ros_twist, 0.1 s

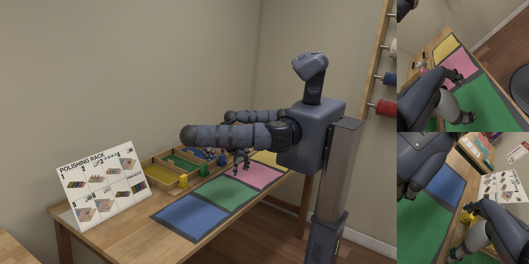R 519 -4 181, 8 1 -100, 3 100 1, 96, tips 15 -12 123, 21 106 124, 4 106 125, -13 107 122, -28 104 102. L 355 3 158, -1 0 -100, 6 100 0, 67, tips 15 -6 124, 24 -88 126, 6 -87 125, -10 -40 66, -21 -39 59. Base. Camera -489 1371 1009, 59 -71 -38, -76 -65 4

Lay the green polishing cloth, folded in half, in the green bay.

right_twist: {linear: {x: -0.035, y: 0.009, z: 0.001}, angular: {x: -0.04, y: 0.18, z: -0.04}}
right_gripper: {position: 0.096}
right_thumb: {thumb_x: 0.000, thumb_y: 0.000, thumb_z: 0.000}
right_index: {index_x: 0.000, index_y: 0.000, index_z: 0.000}
right_middle: {middle_x: 0.000, middle_y: 0.000, middle_z: 0.000}
right_ring: {ring_x: 0.000, ring_y: 0.000, ring_z: 0.000}
right_little: {little_x: 0.000, little_y: 0.000, little_z: 0.000}
left_twist: {linear: {x: 0.000, y: 0.000, z: 0.000}, angular: {x: 0.00, y: 0.00, z: 0.00}}
left_gripper: {position: 0.067}
left_thumb: {thumb_x: 0.000, thumb_y: 0.000, thumb_z: 0.000}
left_index: {index_x: 0.000, index_y: 0.000, index_z: 0.000}
left_middle: {middle_x: 0.000, middle_y: 0.000, middle_z: 0.000}
left_ring: {ring_x: 0.000, ring_y: 0.000, ring_z: 0.000}
left_little: {little_x: 0.000, little_y: 0.000, little_z: 0.000}
cmd_vel: {linear: {x: 0.000, y: 0.000}, angular: {z: 0.00}}
